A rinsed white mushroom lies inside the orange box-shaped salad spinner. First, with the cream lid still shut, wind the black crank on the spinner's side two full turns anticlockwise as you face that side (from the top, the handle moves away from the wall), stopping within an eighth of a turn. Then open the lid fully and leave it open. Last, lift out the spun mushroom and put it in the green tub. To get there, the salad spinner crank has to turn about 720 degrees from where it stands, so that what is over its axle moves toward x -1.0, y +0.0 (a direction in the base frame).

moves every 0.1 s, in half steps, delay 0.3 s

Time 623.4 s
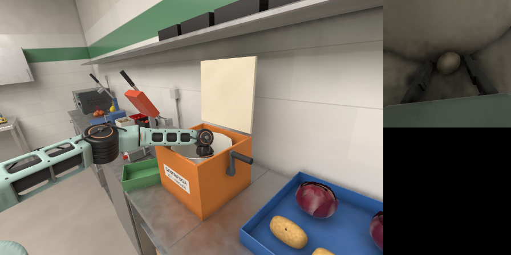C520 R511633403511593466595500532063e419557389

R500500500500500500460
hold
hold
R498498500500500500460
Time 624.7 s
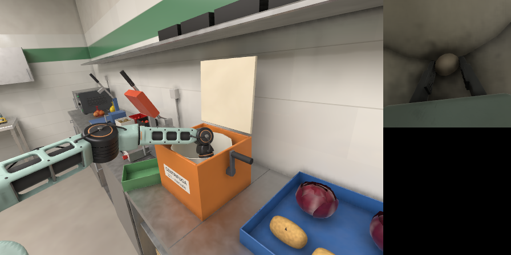C520 R510628404511593466595500532043e418553389

R494388525524500502500
R492388527526498502500
R494384527528498504500
R492386525528498504500
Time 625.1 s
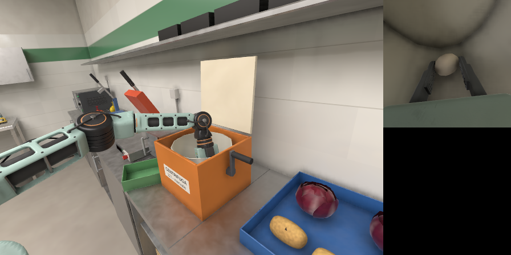C520 R509610408511596473595498532043e415541389

R492386527528500504500e496428474
R492392527528500502500e496436476
R494406521524500502500e498448478
R495424516518498502500
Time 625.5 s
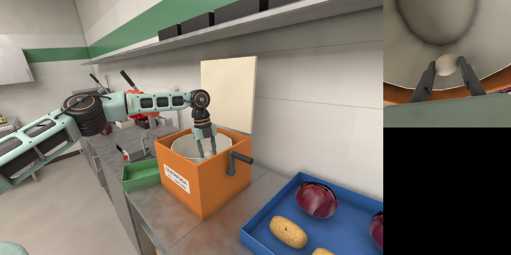C520 R508589413509599491595494532043e414525385

R499454510510498501500
hold
hold
hold
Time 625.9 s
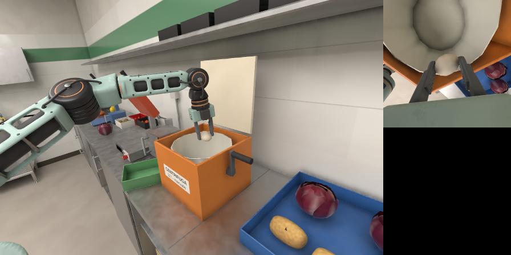C520 R507572417508600506594491531043e414517381

hold
hold
R475500510504506500500
R450498522506510501500
R417496537508516501500
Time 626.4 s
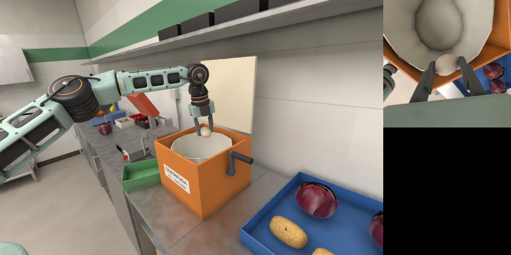C520 R507571417508599506594490532043e414517381

R399496545510518501500
R388500550512522503500e388466528
R382498552512522503500e388470524
R382498554512522503500e391474517
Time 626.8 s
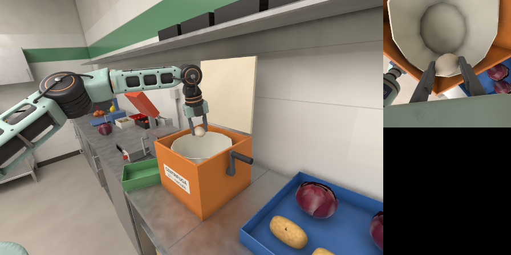C520 R497571422508599510596490524043e401512385

R384498552512522503500e392474509
R384498552512522505500e396476503
R384500552512524503500e398480501
R384508552512524503500e398486499
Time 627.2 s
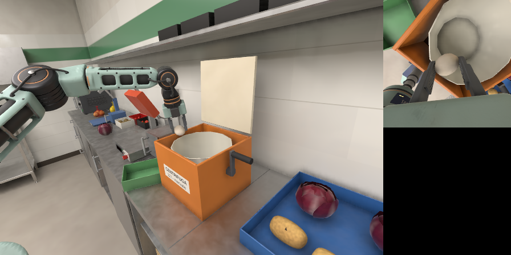C520 R476571432509598517599490509043e380506389

R388520550512524503500e402496498
R398542547514524505500e410506500
R409566544514526505500e420518503
R427590534514526505500e435528510
